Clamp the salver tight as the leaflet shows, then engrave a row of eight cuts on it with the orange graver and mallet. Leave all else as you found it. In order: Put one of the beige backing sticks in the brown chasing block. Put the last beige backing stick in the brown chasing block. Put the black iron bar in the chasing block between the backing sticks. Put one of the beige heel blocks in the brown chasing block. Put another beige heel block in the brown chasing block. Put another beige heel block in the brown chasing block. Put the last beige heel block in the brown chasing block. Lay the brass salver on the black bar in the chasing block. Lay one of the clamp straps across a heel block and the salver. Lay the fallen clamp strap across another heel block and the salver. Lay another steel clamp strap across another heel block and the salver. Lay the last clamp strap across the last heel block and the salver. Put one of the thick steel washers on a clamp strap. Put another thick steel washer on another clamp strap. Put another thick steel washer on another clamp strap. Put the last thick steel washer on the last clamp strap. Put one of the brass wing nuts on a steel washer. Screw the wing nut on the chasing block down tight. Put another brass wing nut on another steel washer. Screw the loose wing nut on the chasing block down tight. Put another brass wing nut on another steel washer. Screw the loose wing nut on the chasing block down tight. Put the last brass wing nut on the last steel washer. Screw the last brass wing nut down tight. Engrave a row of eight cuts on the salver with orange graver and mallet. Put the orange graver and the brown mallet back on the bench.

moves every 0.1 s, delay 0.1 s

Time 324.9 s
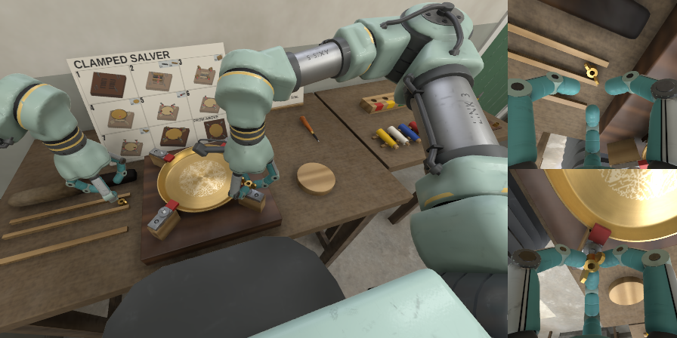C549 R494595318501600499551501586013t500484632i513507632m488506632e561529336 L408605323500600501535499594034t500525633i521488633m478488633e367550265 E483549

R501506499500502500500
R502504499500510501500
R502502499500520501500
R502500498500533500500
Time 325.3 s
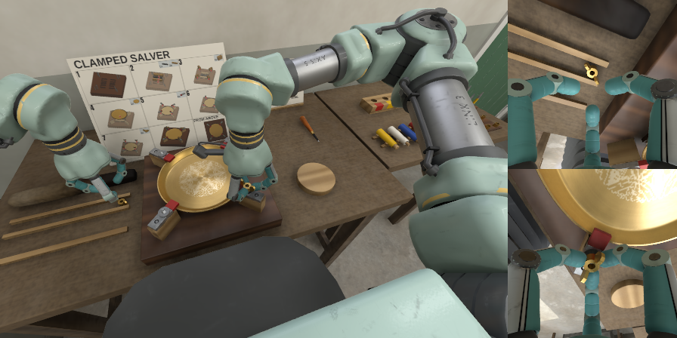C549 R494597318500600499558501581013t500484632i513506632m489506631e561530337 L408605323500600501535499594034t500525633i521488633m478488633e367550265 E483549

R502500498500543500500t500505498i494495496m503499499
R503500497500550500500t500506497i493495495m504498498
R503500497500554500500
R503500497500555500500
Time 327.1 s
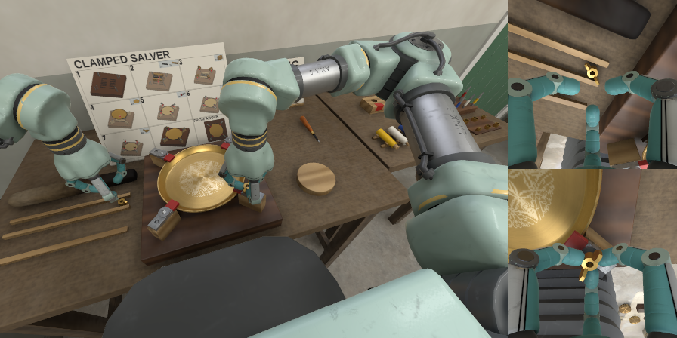C549 R494596317499600500596501473016t500480634i514506632m489505632e562537338 L408605323500600501535499594034t500525633i521488633m478488633e367550265 E483549

R502490499t500494499i507505500m490506500
R502487499500500499500t500485501i513509502m484510502
R504486499501500498500t500484508i518512512m479513513
R509488502t500484513i516510513m483510514
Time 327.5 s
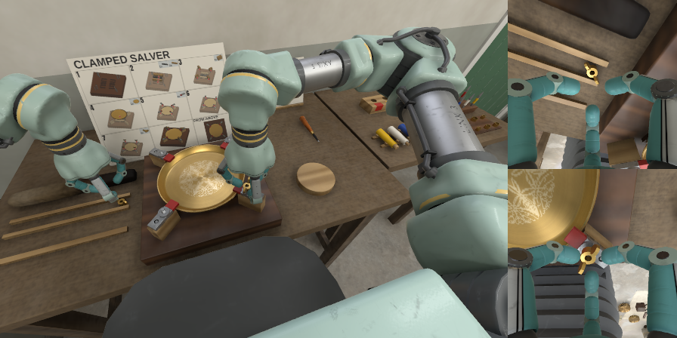C549 R495593317499600500596501473040t500469634i524513634m477513633e562535337 L408605323500600501535499594034t500525633i521488633m478488633e367550265 E483549

R516493504i511507510m489507510
R523497507500499500500m496503504
R528499508500498500500
R529499503500497500500
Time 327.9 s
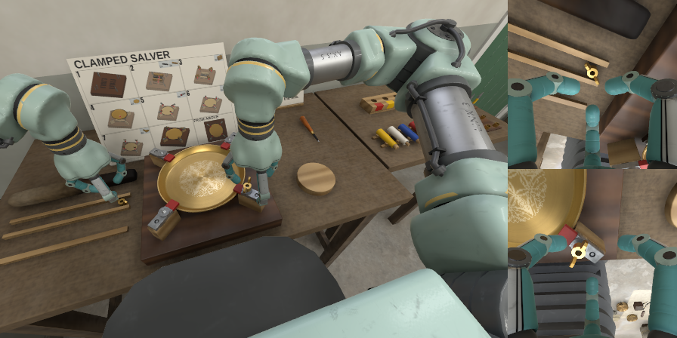C549 R500591318500600501596500474071t500457647i538521646m462522646e569533336 L408605323500600501535499594034t500525633i521488633m478488633e367550265 E483549

R527499496500497500500t500499500
R522499486500497500500
R515499479500497500500
R504500476t500504499
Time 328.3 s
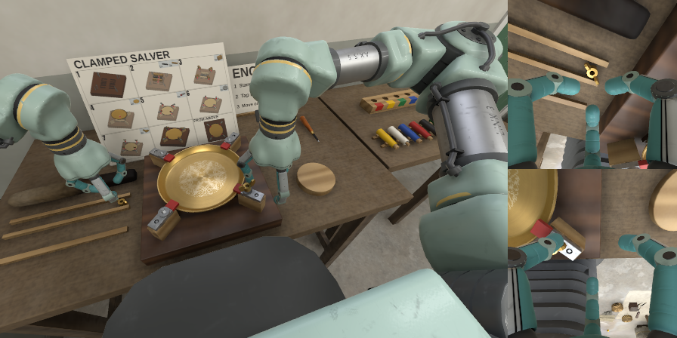C549 R508591317500600501597501477074t500453647i538522646m462522646e576533333 L408605323500600500535499594034t500525633i521488633m478488633e367550265 E483549

R494500475500497499500t500505499
R483500481500497499500
R477499490500496500500
R475499502 L500499499
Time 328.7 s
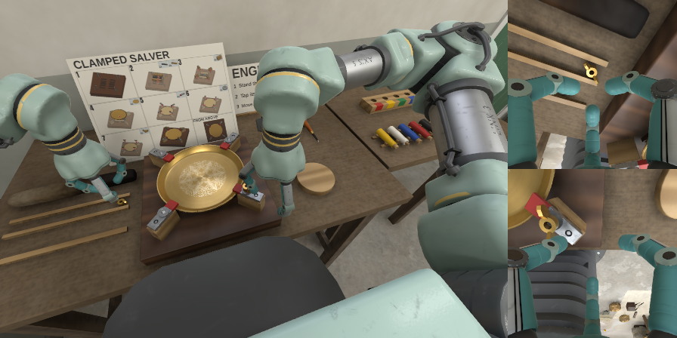C549 R506591311500600501598500480069t500460646i538522646m462522646e569533336 L408605323500600501535499594034t500525633i521488633m478488633e367550265 E483549

R478499512499497500500t500497501
R486500520500497500500t500496501
R495499524500497500500t500494501
R507499524500497500500t500494501
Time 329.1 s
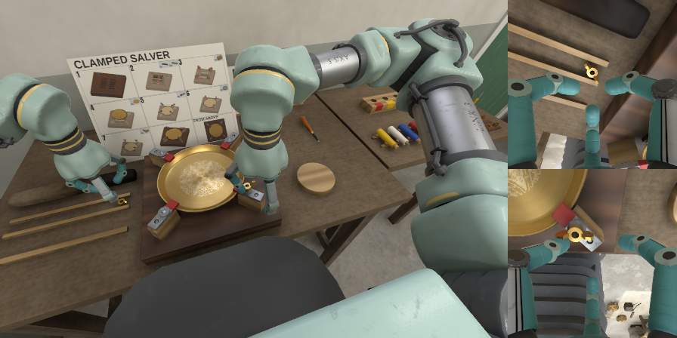C549 R499591315501600500599500483069t500459646i538522646m462522646e565533336 L408605323500600501535499594034t500525633i521488633m478488633e367550265 E483549

R516499520500497500500
R523499511
R526499501501498501500
R524499490501498500500
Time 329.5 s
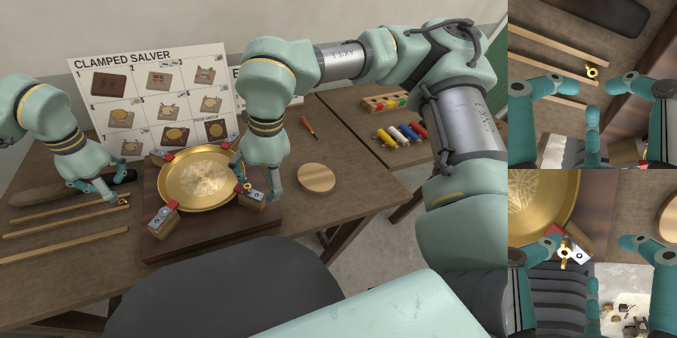C549 R504592320500600500599500487075t500452647i538522646m462522646e573533334 L408605323500600501535499594034t500525633i521488633m478488633e367550265 E483549

R518499482500497500500t500505499
R508500476500497500500t500507499
R498500472499496499500t500507499
R486499477500496500500
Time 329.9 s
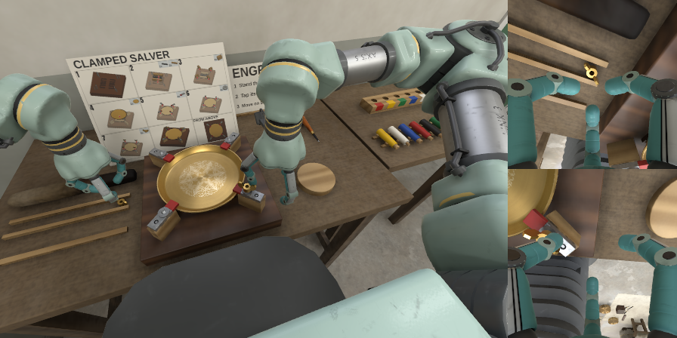C549 R509592315500600501599500489072t500456646i538522646m462522646e575533333 L408605323500600500535500594034t500525633i521488633m478488633e367550265 E483549

R479499485500496500500t500501500
R475500498500497500500
R476500507500497500500t500497500
R484500509t500496501
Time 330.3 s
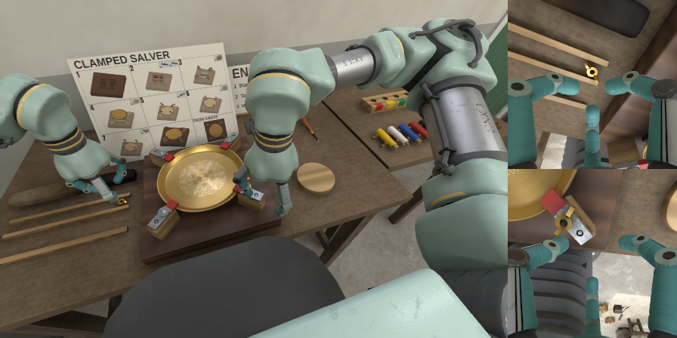C549 R502592312500600501600500493069t500460646i538522646m462522646e567533336 L408605323500600501535499594034t500525633i521488633m478488633e367550265 E483549

Rt500495501
R498499502
Rt500496500
Rt500497500
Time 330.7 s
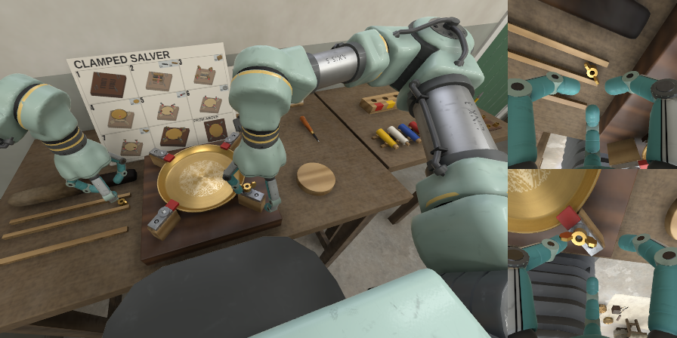C549 R499592314500600501600500494071t500457647i538522646m462522646e565533336 L408605323500600501535499594034t500525633i521488633m478488633e367550265 E483549

hold
R500498504
R499499513500499500500
R503499520500498500500
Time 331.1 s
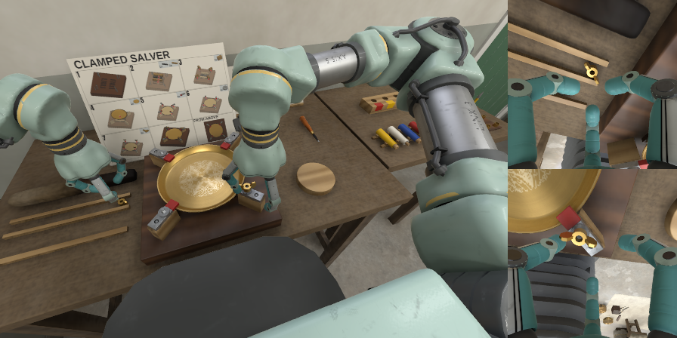C549 R499592315500600501600500495072t500455646i538522646m462522646e565532336 L408605323500600501535499594034t500525633i521488633m478488633e367550265 E483549

R510499523500497500500
R518499518
R524499510500498500500
R525499499500498500500t500502500
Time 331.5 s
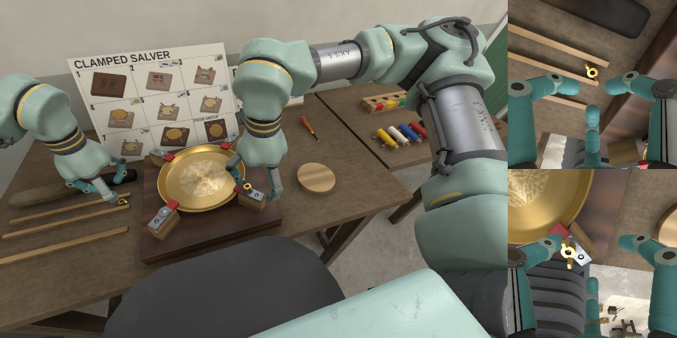C549 R502592321500600500600500497074t500452647i538522646m462522646e572532335 L408605323500600501535499594034t500525633i521488633m478488633e367550265 E483549

R523499488500497500500t500504500
R516499480500497500500t500506500
R507500475500497500500t500507500
R496500472499496499500t500506500
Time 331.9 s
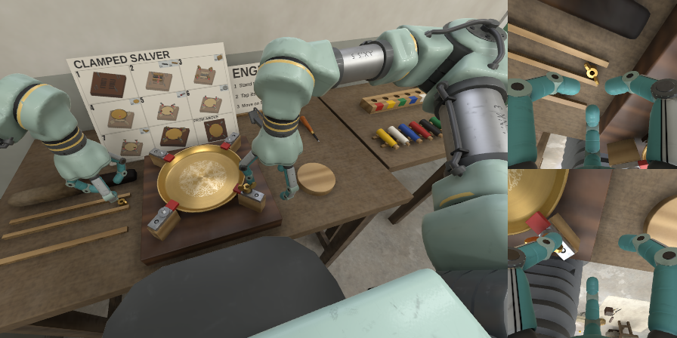C549 R509592318500600501600500500073t500455647i538522646m462522646e577532333 L408605323500600500535500594034t500525633i521488633m478488633e367550265 E483549

R485499478500496499500
R478499488500496500500
R474500500500497500500t500498500
R477500511500497500500t500496500
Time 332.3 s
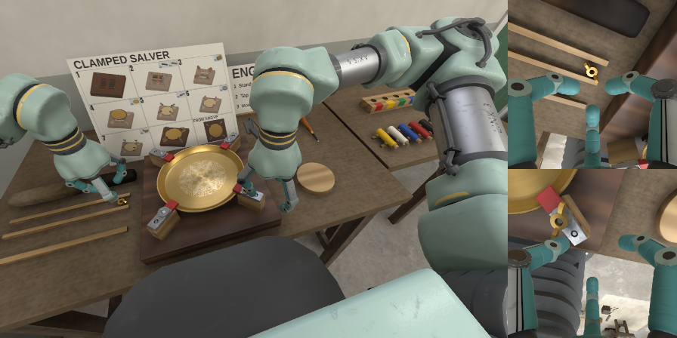C549 R504592313500600501600500504068t500461647i538522646m462522646e569532336 L408605323500600501535499594034t500525633i521488633m478488633e367550265 E483549

R484500520500497500500t500495500
R494499524500497500500t500494500
R505499525t500495500
R514499520500498501500t500496500
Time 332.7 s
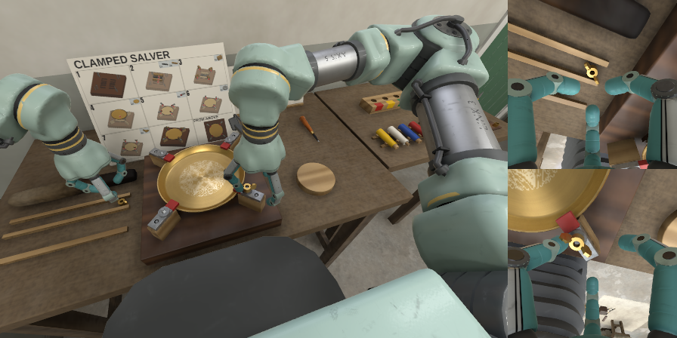C549 R499592319501600500600499508072t500456646i538522646m462522646e568532336 L408605323500600501535499594034t500525633i521488633m478488633e367550265 E483549

R522499513500497500500
R525499502
R525499492501497500500t500503500
R519499483t500505500
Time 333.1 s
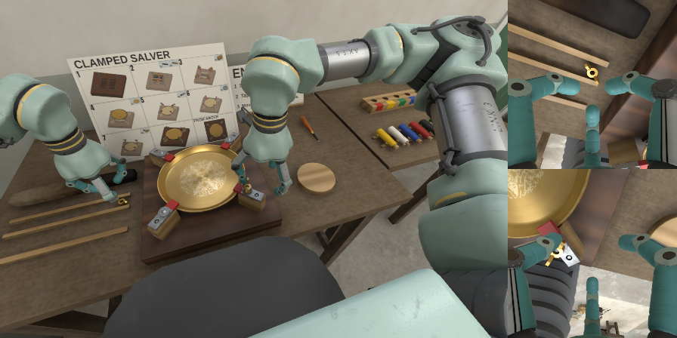C549 R505592323500600500599500510076t500450647i538522646m462522646e575532333 L408605323500600501535499594034t500525633i521488633m478488633e367550265 E483549

R510500476500497500500t500507500
R500500471499496499500t500508499
R488499475499496499500t500504500
R480499484500496500500
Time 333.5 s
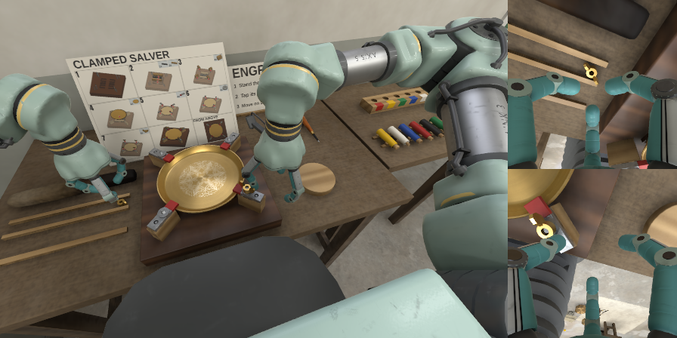C549 R508592316500600501599500513070t500458646i538522646m462522646e574532333 L408605323500600501535499594034t500525633i521488633m478488633e367550265 E483549

R475500496500496500500
R476500507500497500500t500496500
R481500517500497500500
R485499518500498500500t500494501
